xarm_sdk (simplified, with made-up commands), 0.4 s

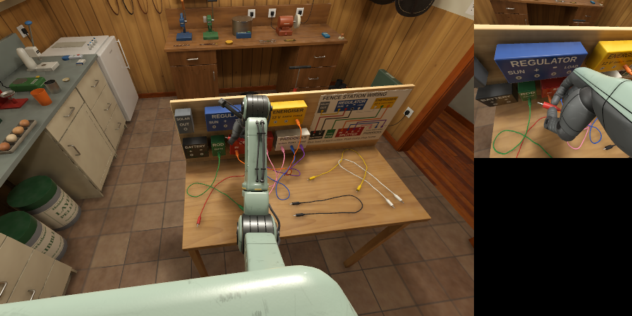R 98 687 268, -45 1 -89, 52 82 -25, 0, tips 23 42 129, 25 67 131, 8 54 76, -13 51 68. Base. Head 83 48. Camera 40 79 847, 8 66 -74, 99 -12 0
arm.set_servo_cartesian([98.3, 687.4, 267.9, -164.3, -21.7, 141.9])
arm.set_gripper_position(0)
arm.move_thumb(23.4, 41.6, 128.6)
arm.move_index(24.6, 66.5, 130.9)
arm.move_middle(7.8, 53.8, 76.0)
arm.move_ring(-13.5, 51.5, 67.8)
base.move(0.0, 0.0, 0.0)
head.move(83.2, 48.0)

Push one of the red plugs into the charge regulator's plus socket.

arm.set_servo_cartesian([98.4, 692.0, 271.3, -164.1, -21.5, 140.8])
arm.move_thumb(23.3, 44.7, 126.6)
arm.move_index(24.6, 63.5, 128.9)
arm.move_middle(8.3, 53.8, 78.1)
arm.move_ring(-13.5, 50.5, 70.0)
